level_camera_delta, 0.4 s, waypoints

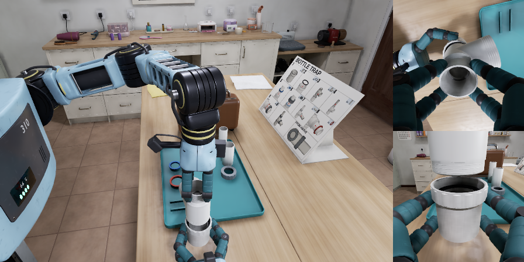R 1 517 357, -17 0 99, 99 0 17, 49, tips 19 -32 130, 19 34 131, -19 32 131, -19 -31 131. L 1 383 362, 0 100 1, 6 0 100, 24, tips 19 20 130, 19 -20 130, -19 -18 130, -19 19 130. Base. Camera 608, 0 55 83, 100 1 0

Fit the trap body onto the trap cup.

R500500500500500500485t501521495i497463487m497465487r497533488 L499514498500500500485t499480492i502533482m502530485r502470484 B500500500
